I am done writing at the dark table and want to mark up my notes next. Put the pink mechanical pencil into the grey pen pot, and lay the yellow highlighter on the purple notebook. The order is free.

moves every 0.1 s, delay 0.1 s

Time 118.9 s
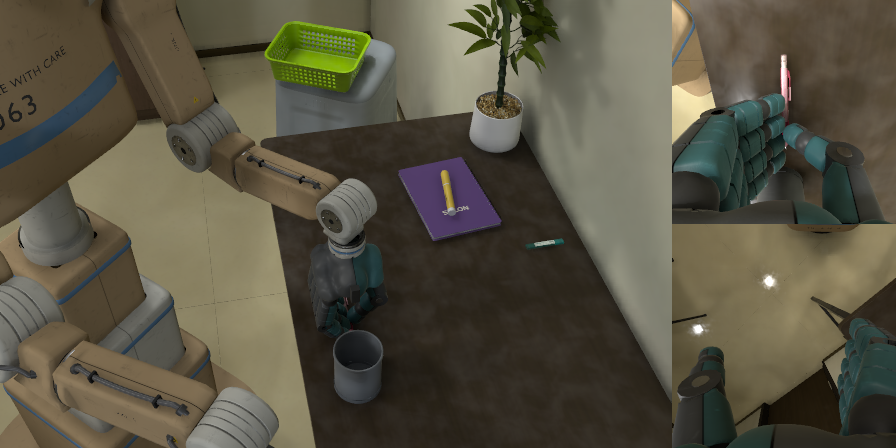C546 R471746348499600500557500582156t500404681i543593684m514593684r486593684l457593684e399687389 L502780463500600500598500518000t500513679i543491683m514491683r486491683l457491683e437720517

L499498501t500497499
Lt500497499i500502500m500502500r500502500l500502500
Lt500496499
hold
L499499502t500500499i500498500m500498500r500498500l500498500
L500499503t500506501i500493500m500493500r500493500l500493500
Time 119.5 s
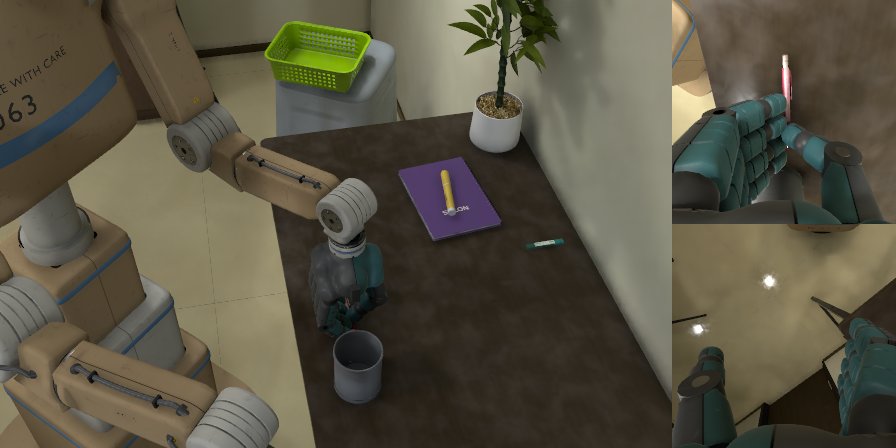C546 R471746348499600500557500582156t500404681i543593684m514593684r486593684l457593684e399687389 L502780463500600500598500518000t500511678i543493683m514493683r486493683l457493683e437720517

L500498504t500510502i500490500m500491500r500491500l500490500
L500498504i500491501m500491501r500491501l500491501
L500498503t500507502
L500499502
L500500502
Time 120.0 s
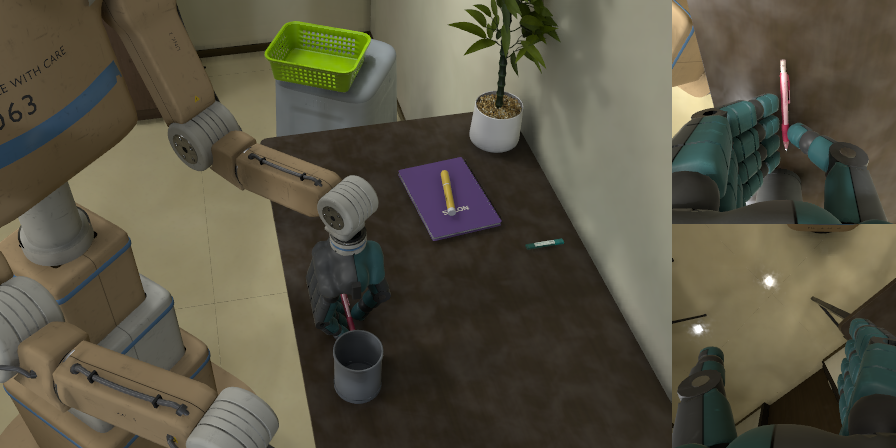C546 R471746348499600500557500582156t500404681i543593684m514593684r486593684l457593684e399687389 L502780465500600500598500518011t500519680i543483684m514483684r486483684l457483684e438720518

L499501501t500502500
L499502501
L499502500
L499502500
L499502500
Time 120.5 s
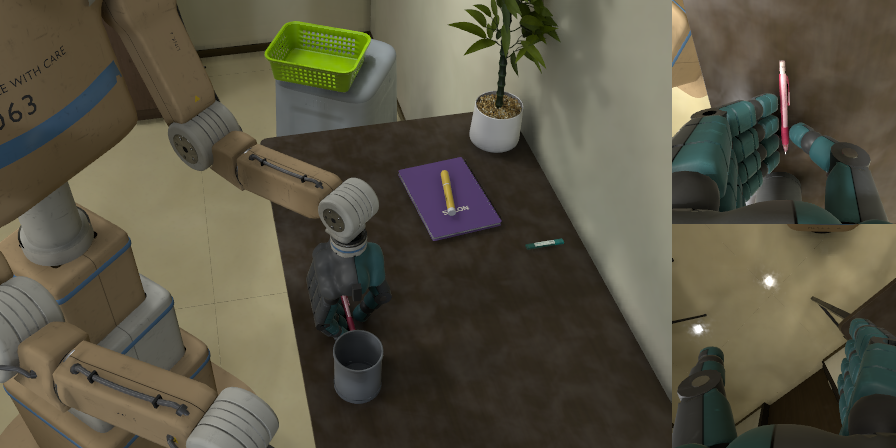C546 R471746348499600500557500582156t500404681i543593684m514593684r486593684l457593684e399687389 L502782465500600500598500518013t500521680i543482684m514482684r486482684l457482684e438720518

L499502501
L499502501
Lt500496500i500505500m500505500r500505500l500505500
hold
Li500506500m500506500r500506500l500506500
